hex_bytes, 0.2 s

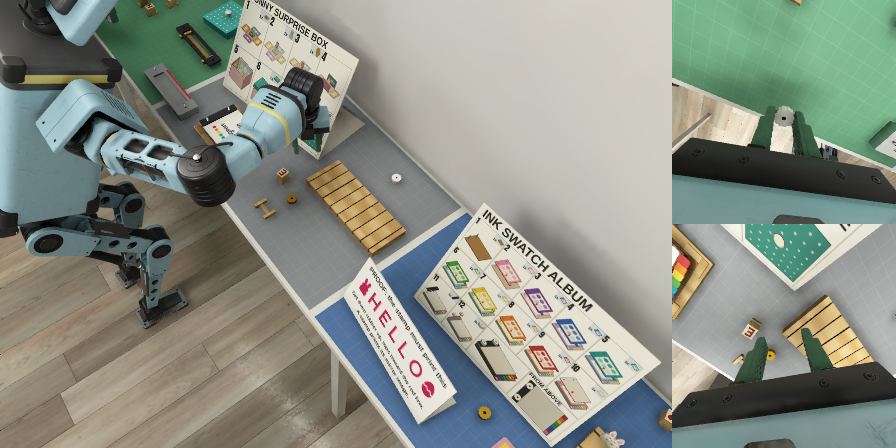R -70 1055 900, 0 100 0, 99 0 13, 46. L -710 1085 1466, 0 100 1, 76 0 -65, 24. Base. Camera 1168, 0 84 54, 100 0 0

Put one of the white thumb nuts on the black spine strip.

80080080080080080094F7B8A277A07FD7F5651D4F800800800
